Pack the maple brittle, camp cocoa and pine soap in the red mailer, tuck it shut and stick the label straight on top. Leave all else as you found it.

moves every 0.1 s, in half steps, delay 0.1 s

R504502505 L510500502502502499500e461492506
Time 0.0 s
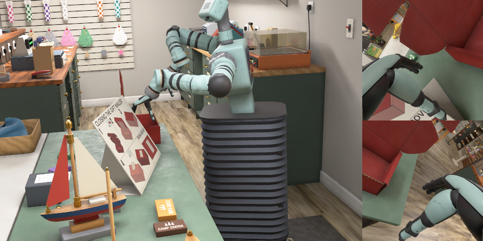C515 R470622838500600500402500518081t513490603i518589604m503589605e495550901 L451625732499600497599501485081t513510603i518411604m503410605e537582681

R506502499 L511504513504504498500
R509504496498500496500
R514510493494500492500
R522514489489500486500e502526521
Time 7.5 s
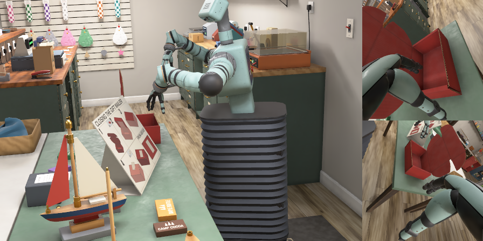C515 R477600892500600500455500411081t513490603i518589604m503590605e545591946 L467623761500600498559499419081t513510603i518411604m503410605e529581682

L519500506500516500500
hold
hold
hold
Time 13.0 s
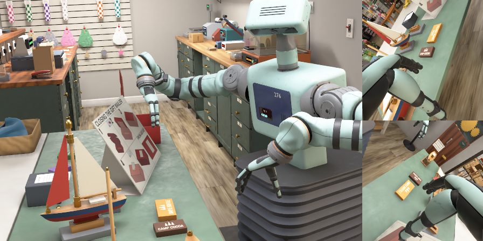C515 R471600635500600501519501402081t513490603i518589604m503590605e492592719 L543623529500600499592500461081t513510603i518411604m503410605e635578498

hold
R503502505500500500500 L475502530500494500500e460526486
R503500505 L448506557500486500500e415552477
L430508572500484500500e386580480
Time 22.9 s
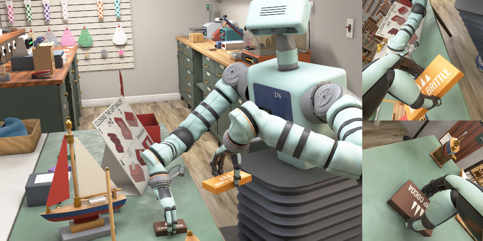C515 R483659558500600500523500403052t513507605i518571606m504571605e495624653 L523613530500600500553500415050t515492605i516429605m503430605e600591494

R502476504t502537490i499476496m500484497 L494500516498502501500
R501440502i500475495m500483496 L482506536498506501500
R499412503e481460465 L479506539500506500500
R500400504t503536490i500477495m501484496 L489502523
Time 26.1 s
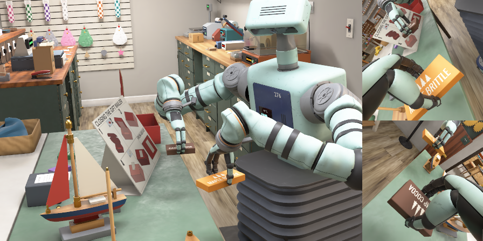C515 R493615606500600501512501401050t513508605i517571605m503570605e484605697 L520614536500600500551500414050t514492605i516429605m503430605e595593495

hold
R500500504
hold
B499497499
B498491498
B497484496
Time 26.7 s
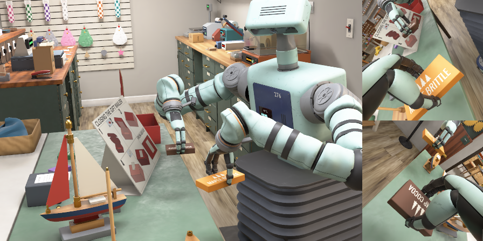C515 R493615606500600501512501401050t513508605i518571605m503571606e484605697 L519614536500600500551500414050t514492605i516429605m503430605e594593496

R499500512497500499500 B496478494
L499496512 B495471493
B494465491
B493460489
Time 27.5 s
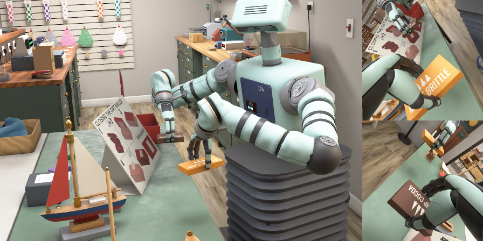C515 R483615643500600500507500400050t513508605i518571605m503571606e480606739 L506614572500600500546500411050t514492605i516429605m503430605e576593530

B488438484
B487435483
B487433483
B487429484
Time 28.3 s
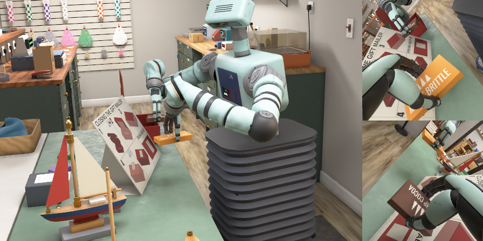C515 R471615709500600500497500400050t513508605i518571605m503571606e476604799 L487614636500600499536499407050t514492605i516429605m503430605e558592582

B487432482
B487434483
B488437484
B488439484
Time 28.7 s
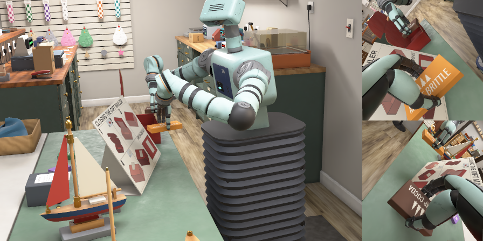C515 R467615745501600500491500400050t513508605i518570605m503571606e477605834 L478614672501600499531499405050t514492605i516429605m503430605e547592614

B489443485
Rt503529494 B490448486
B491452488
B492457489
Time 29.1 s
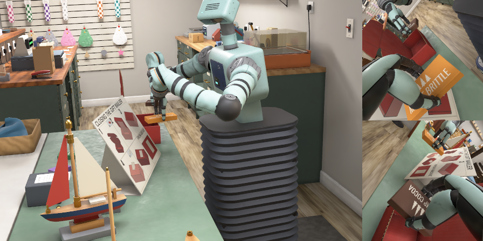C515 R465615779500600500486500401050t513508605i518571605m503570606e480605870 L473614705500600499526499404050t514492605i516429605m503430605e538592646

B493463490
B494469492
B495475494
B496481495
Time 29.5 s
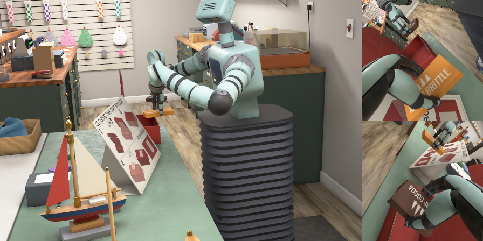C515 R465615798500600500483500401050t514508605i518571605m503570606e483605887 L471614724500600499524499403050t514492605i516429605m503430605e534592661

B497487497
hold
hold
hold
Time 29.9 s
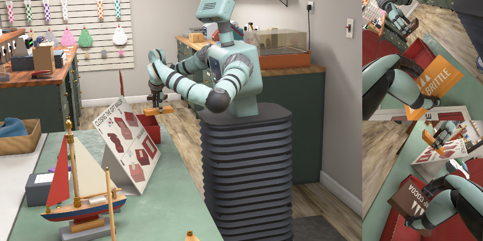C515 R465615803500600500483500401050t514508605i518571605m503570606e483605891 L471614729500600499523499403050t514492605i516429605m503430605e534592665

hold
hold
Rt501529494m500488497
hold
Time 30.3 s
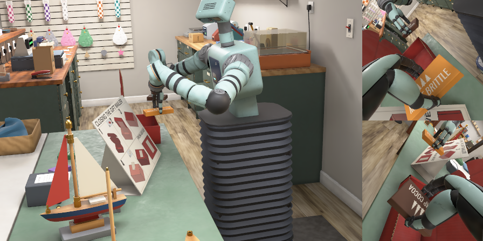C515 R465615802500600500483500401050t514508605i518571605m503570606e483605891 L471614728500600500523500403050t514492605i516429605m503430605e534592665

hold
hold
R504502500 L491508536500502500500
L477516571
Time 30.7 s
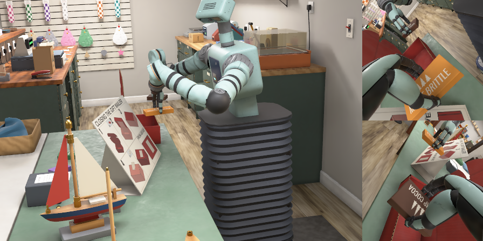C515 R465615802500600500483500401050t514508605i518571605m503570605e483605891 L470614729500600499523499403050t514492605i516429605m503430605e531593666

L467522592
L465524602501502502500
L467526605
L468526604501502502500e418538593
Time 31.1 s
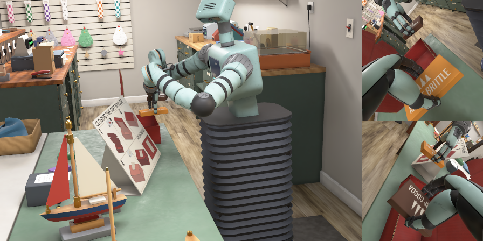C515 R465616803500600500483500402050t514508605i518571605m503570605e483605891 L463619746501600499521499402050t514492605i516429605m503430605e519597675

L471524601501502502500
R504498500 L473522600501502502500
Rt500529494 L469522602501502502500
L467524605502502504500
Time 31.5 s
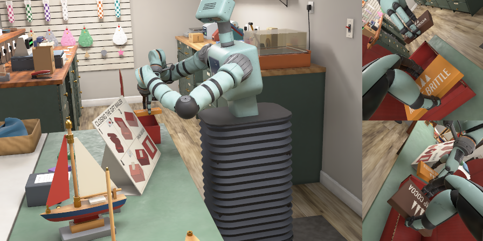C515 R466615803500600500483500401050t513508605i518571605m503570605e483605891 L454625770501600499519499402050t514492605i517429605m503430605e501603696

L468526604500502504500
L473526600501502502500
L477522594501502502500e473510609
L482520582502502504500
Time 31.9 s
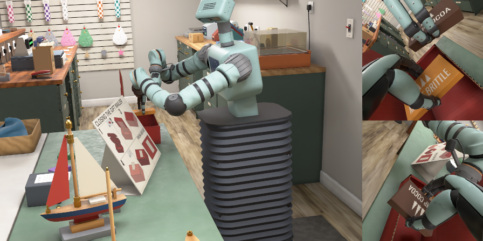C515 R466615803500600500483500401050t512508605i518571605m503571605e483605891 L446631792501600499518499402050t514492605i517429605m503430605e493604716

L492512548
L501504515
hold
L505498497
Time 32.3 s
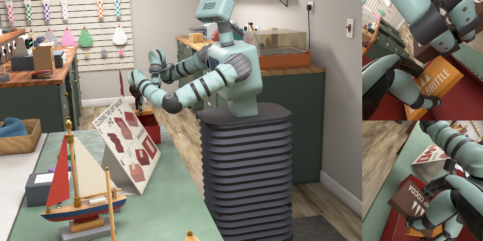C515 R466615803500600500483500401050t512508605i518571605m503571605e483605891 L444633801500600500517499401050t514492605i516429605m503430605e492605722

L505502497
L504526498
L502554499
L503570496
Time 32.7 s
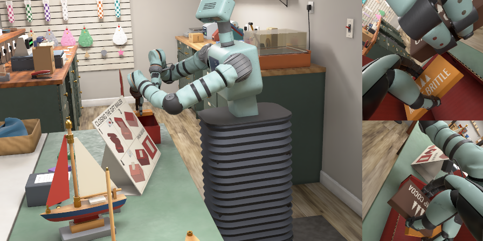C515 R466615803500600500483500401050t512508605i518571605m503571605e484605891 L444637801500600500517500401050t514492605i516429605m503430605e494608723

L505572493
L506566495
L507558496
L507546496t500473495i501518498m500509500
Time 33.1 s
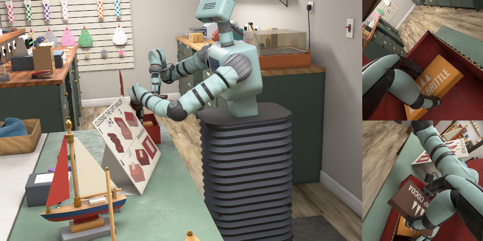C515 R466615803500600500483500401050t512508605i518571605m503571605e484605891 L444653801500600500517500401050t514492605i516429605m503430605e498616724

L507530496
L505514497
hold
hold
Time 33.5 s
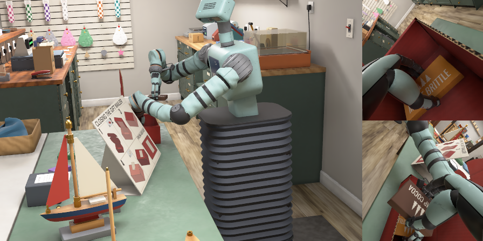C515 R466615803500600500483500401050t512508605i518571605m503571605e484605891 L444658801500600500517500401050t514492604i518429605m503429606e499618724

Lt501480498i500513499m500507499
L504498498t500493500i500504500m500502500
Lt500501500i500499500m500499500
L503490496t500501500m500498500
L505460488t500501500i500498500m500498500
L508428480t500501500i500498500m500498500
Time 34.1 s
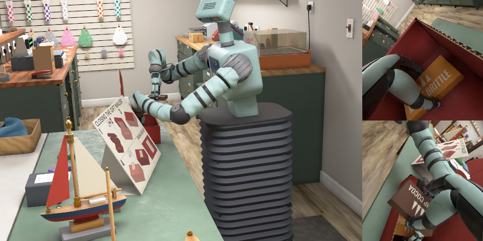C515 R466615803500600500483500401050t512508605i518571605m503571605e484605891 L444656800500600500517500401055t513495605i518428605m503428606e498616723

L509412464t500506500i500494500m500495500
L510412448t500508500i500491500m500492499
L516420432i500494500m501494499
L523432420499498498500t499503500i500498500
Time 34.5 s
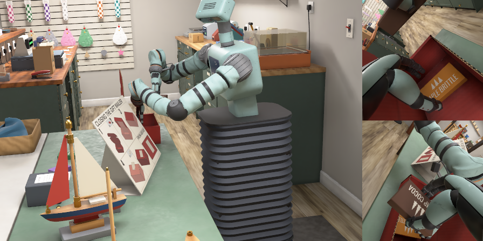C515 R466615803500600500483500401050t512508605i518571605m503571605e484605891 L445640793499600500517500401064t513499605i518422606m503423606e497610715

L530446410499494498500t499500500
L535454407499494498500
Rt503529494 L547454410499494498500
R500500496500498500500 L560452413499492498500
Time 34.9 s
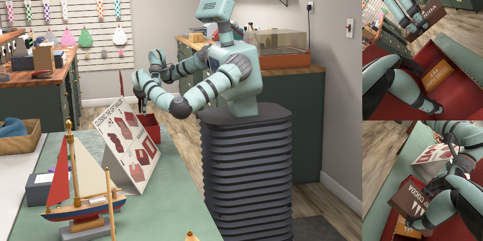C515 R466615803500600500483500401050t512508605i518571605m503571605e484605891 L451628775499600500520500402070t513502605i518420606m504420605e501604698

R489510477500492500500 L571452421499492498500e542482435
R474520455501484502500 L574454428499494498500
R461528439501478502500 L575456430499494498500
R456534432500476500500 L573454431501494497500
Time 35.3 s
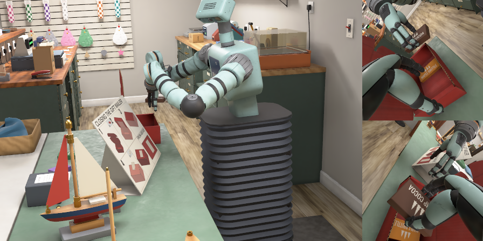C515 R462618798500600500489500401050t513508605i518571605m503570605e481607885 L465617758499600500526500403070t513502605i518420606m504420605e513599680

R457540439500476500500 L565456437501494497500
R459546449499476503500 L554462447
R465546455499478503500e491526418 L532478469499498498500
R470540461499482503500e494520423 L513492489
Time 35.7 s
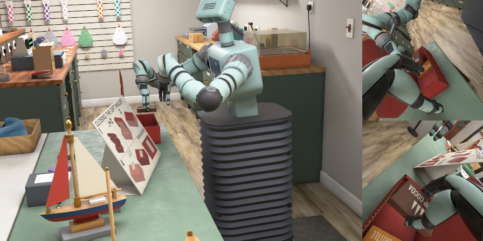C515 R451628783501600501510501401050t514508605i518571605m503570605e477613866 L480608743499600500529500404070t513502605i518420606m504420605e530588666

R482524477499490503500t500529494
R496508495
hold
hold
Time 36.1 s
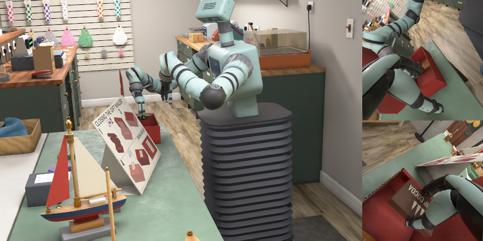C515 R448632778501600501517500401050t513508605i518571605m503570605e477615862 L480607743500600500530500404070t513502605i518420606m504420605e530588666

R502530504
R500564504
R502576504
R503574501
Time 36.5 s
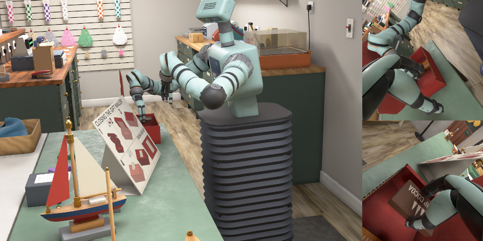C515 R447641779500600500517500401050t512508605i518571605m503571605e481621862 L480607743500600500530500404070t513502605i518420606m504420605e530588666

R504568503
R504562505
R506548504e512520470
R505532502
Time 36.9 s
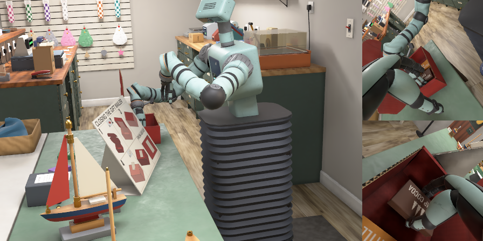C515 R448654779500600500517500401050t512508605i518571605m503571605e485626861 L480607743500600500530500404070t513502605i518420606m504420605e530588666

R503516501
hold
R504504503
Rt502530494m501488498
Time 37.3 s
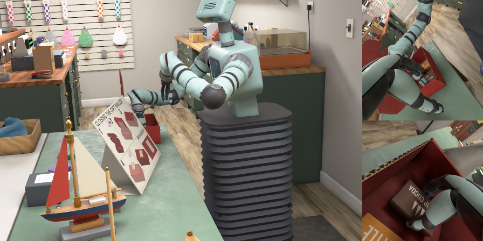C515 R448658779500600500517500401050t512508605i518570605m503570605e487628860 L480607743500600500530500404070t513502605i518420606m504420605e530588666

Rt502523497i499487499m501491499
Rt501508500i500496500m500497500
R504500503t500499500i500501500m499500500
R503498501t500499500i500501500m500501500
R501492502t500499500i500502500m500502500
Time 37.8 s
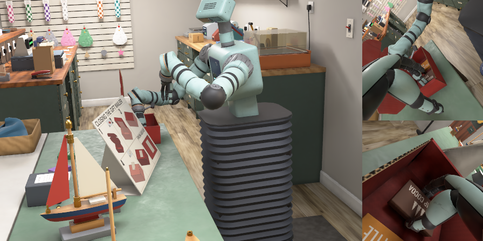C515 R448658779500600500517500401054t512506605i518572605m503571605e487628860 L480607743500600500530500404070t513502605i518420606m504420605e530588666

R504458503t500499500i500502500m500503500
R506420504t500494500i500506500m500506500
R505398502t500492500i500509500m500508500
R503392505500504500500t500494500i500506500m500505500
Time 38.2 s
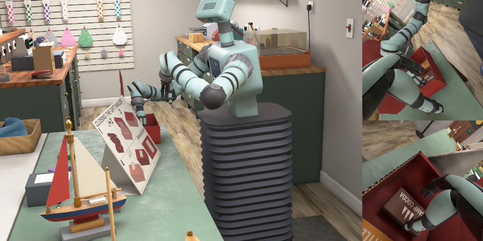C515 R448643779500600500517500401065t512500605i518578606m503578605e481621862 L480607743500600500530500404070t513502605i518420606m504420605e530588666

R496402524500512500500i500502500
R491422546499518498500e477460518
R490456576499520498500t500501500e499482538
R488488599500520500500e516496557
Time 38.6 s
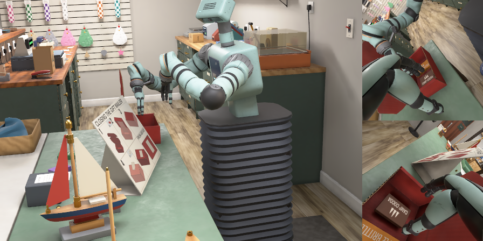C515 R446627786500600500507500400070t512497605i518580606m503580605e477613868 L480607743500600500530500404070t513502605i518420606m504420605e530588666

R484502608500524500500e528500562
R483504606501528497500e529500555
R487504587502526499500
R489504570500524500500
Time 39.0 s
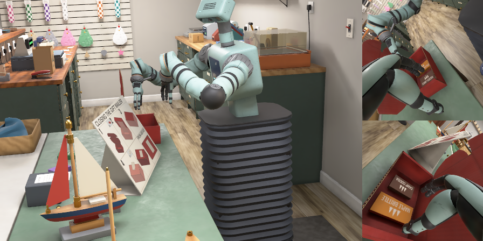C515 R442627810500600500486500401069t512499605i518580606m503580605e486612888 L480607743500600500530500404070t513502605i518420606m504420605e530588666

R489504570500526500500
R488504577502528499500
R487504582502532499500e521500521
R486504580500536500500
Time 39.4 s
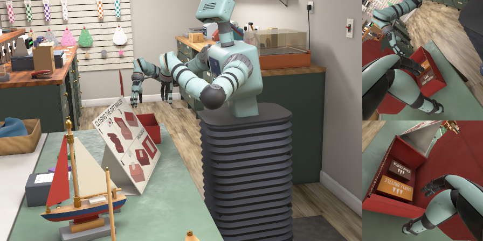C515 R439627824501600500468500405069t512499605i518580606m503580605e492611897 L480607743500600500530500404070t513502605i518420606m504420605e530588666

R489504565501532502500
R491502549501526502500
R490500543500526500500
R488500544500528500500
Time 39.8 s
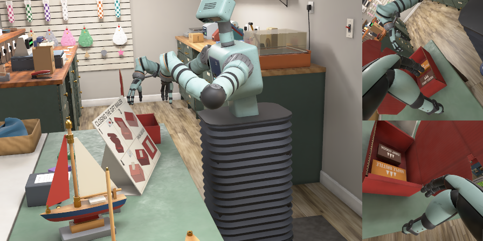C515 R436628837500600500448500415069t512499605i518580606m503580605e500610905 L480607743500600500530500404070t513502605i518420606m504420605e530588666

R487500546500530500500
R490500543500530500500e490508489
R490500534501526502500
R490500525501522502500
